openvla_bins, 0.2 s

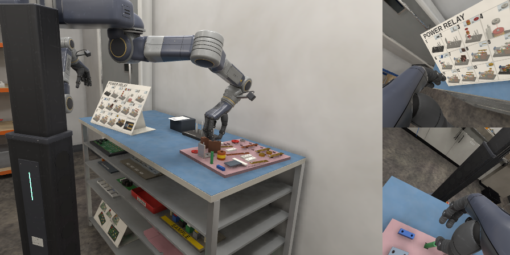R 97 36 1044, -4 97 25, -88 8 -47, 22, tips 15 28 124, 24 65 125, 6 66 125, -10 40 66, -21 40 59. L -591 -234 1455, -4 97 25, -18 24 -95, 96, tips 15 12 123, 21 -106 124, 4 -106 125, -13 -107 122, -28 -104 102. Base. Camera 428, 4 -97 -25

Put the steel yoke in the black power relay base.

126 126 132 127 128 127 59 128 128 128 128 128 128 128 128 128 128 128 128 128 128 128 126 129 133 127 128 127 255 128 128 128 128 128 128 128 128 128 128 128 128 128 128 128 148 157 141
